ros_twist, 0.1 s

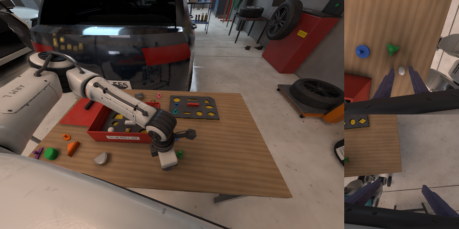R 336 -380 333, 0 0 -100, 0 -100 0, 128. L 297 96 26, 0 0 -100, -82 -58 0, 44. Base. Head 17 49. Camera 144 23 522, 62 19 -76, 30 -96 0

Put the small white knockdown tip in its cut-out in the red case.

right_twist: {linear: {x: 0.000, y: 0.000, z: 0.000}, angular: {x: 0.00, y: 0.00, z: 0.00}}
right_gripper: {position: 0.128}
left_twist: {linear: {x: 0.000, y: 0.000, z: 0.000}, angular: {x: 0.03, y: 0.00, z: 0.00}}
left_gripper: {position: 0.004}
cmd_vel: {linear: {x: 0.000, y: 0.000}, angular: {z: 0.00}}
head: {pan: 0.00, tilt: 0.00}
